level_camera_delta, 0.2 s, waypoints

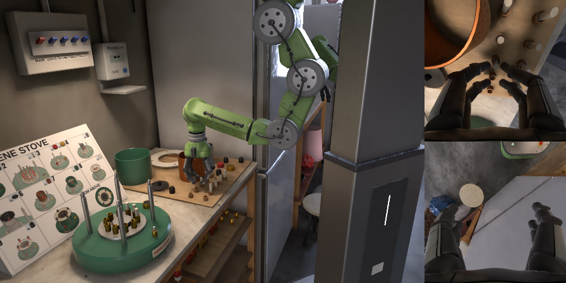R 472 316 1445, 0 100 0, -91 0 -41, 126, tips 18 -74 147, 18 74 147, -18 74 147, -18 -74 147. L -66 491 1013, 0 100 0, 96 0 -29, 16, tips 18 16 146, 18 -16 147, -18 -15 147, -18 16 147. Base. Camera 542, -1 33 95, 100 4 0

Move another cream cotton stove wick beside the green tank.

R500500500500500500500 L500504500500500500501t500500500i500500500m500500500r500500500 B500500500
